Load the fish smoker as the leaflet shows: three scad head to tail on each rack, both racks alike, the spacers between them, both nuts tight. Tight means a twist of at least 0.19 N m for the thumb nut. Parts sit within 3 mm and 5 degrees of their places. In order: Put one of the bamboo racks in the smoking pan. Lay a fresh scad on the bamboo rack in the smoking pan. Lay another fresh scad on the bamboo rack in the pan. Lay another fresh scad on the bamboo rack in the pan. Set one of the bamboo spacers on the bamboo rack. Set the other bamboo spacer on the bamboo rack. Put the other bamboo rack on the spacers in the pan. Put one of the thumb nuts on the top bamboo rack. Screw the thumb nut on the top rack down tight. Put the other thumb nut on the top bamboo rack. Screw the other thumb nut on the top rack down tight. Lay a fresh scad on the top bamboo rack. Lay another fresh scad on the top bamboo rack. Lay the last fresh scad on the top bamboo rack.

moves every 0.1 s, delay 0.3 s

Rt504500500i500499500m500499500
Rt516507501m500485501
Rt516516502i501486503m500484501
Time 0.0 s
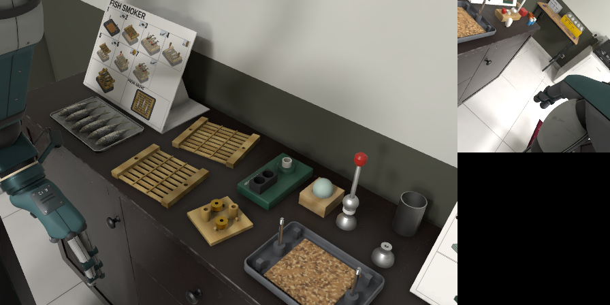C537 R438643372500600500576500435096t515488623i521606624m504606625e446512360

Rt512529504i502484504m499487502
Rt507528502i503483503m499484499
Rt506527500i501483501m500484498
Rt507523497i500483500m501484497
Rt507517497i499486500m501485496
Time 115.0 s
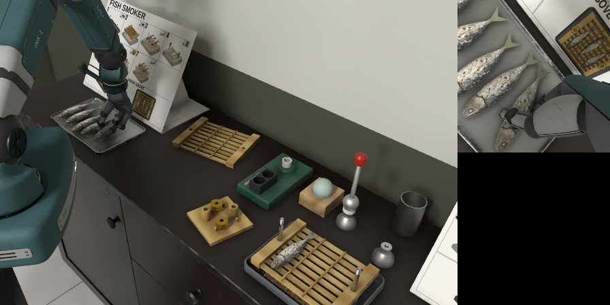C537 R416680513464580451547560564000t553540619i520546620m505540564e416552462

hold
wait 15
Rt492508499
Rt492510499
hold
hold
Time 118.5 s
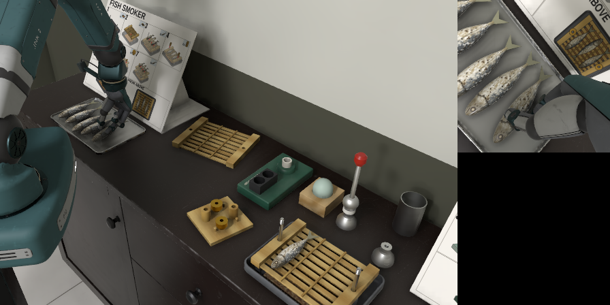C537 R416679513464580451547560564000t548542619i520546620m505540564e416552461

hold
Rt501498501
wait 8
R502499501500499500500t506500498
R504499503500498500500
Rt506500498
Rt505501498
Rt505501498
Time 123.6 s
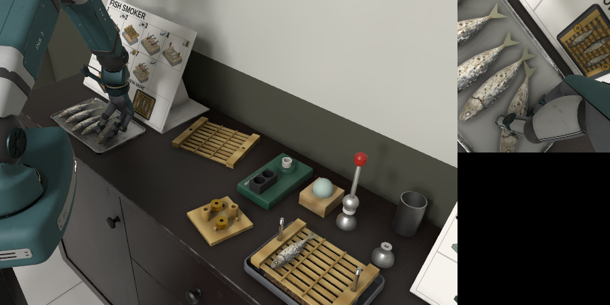C537 R417683514465580451546560565000t551531622i520547621m505540564e417555463

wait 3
R500498499500501500500
R501495499500502500500
R501492499500503500500
R501491500500503500500
R501491500500503500500
R501493499500503500500
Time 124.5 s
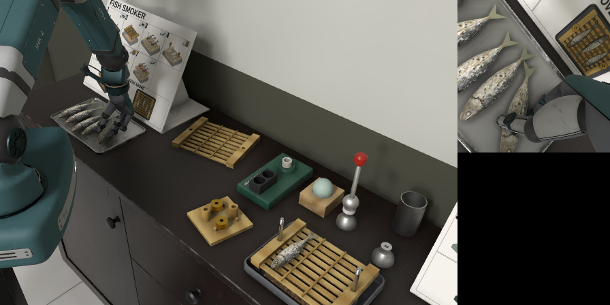C537 R417681513464580451548560564000t550533622i520548621m505540564e417553462

R501496499
hold
hold
R504491498500503500500
R509483495500507500500
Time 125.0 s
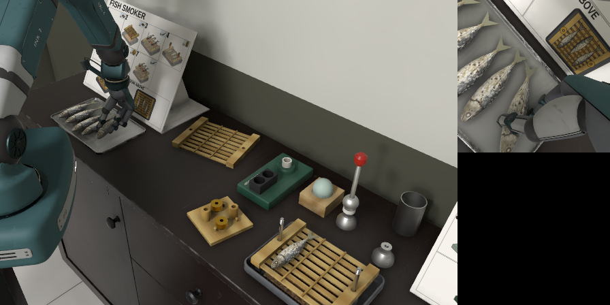C537 R418678513462580453551560562000t550533622i520548621m505540564e417551461

R512479494500509500500
R514479495500510500500
R515482494500511500500
R516485492500511500500
R517489491499512500500
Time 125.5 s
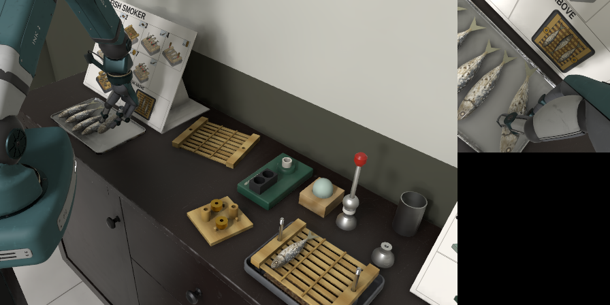C537 R422671512457580458557560556000t550533622i520548621m505540564e419545456

R517492492499513500500
R518494491500513500500
R518494491500513500500
R519494491500514500500
R519494490500514500500
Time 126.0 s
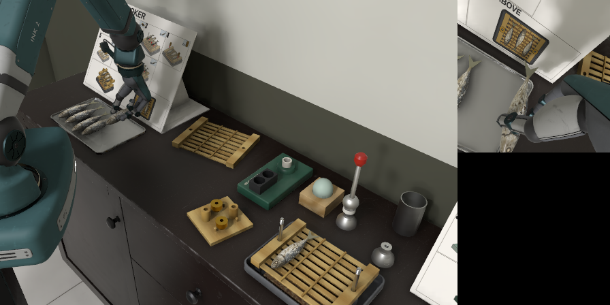C537 R431664508448580469568560541000t550533622i520548621m505540564e424540450

R519494491500514500500
R519494491500515500500
R519494490500515500500
R519494490500515500500
R519493490500515500500
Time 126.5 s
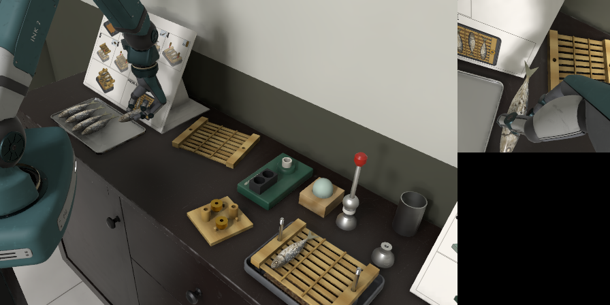C537 R441661504442580484577560521000t550533622i520548621m505540564e428537445

R520493490500515500500
R519494490499516500500
R518495489499516500500
R518495488500516500500
R517496486500516500500
